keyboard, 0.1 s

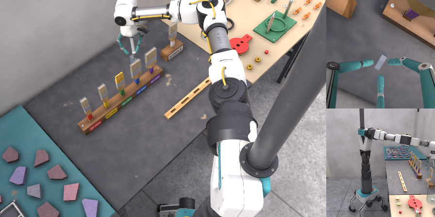R -147 1105 1021, 0 100 0, -72 0 -70, 38, tips 0 -26 199, 22 13 199, -22 13 199. Base. Camera 1188, 0 84 54, 100 0 0

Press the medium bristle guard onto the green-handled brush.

> x1
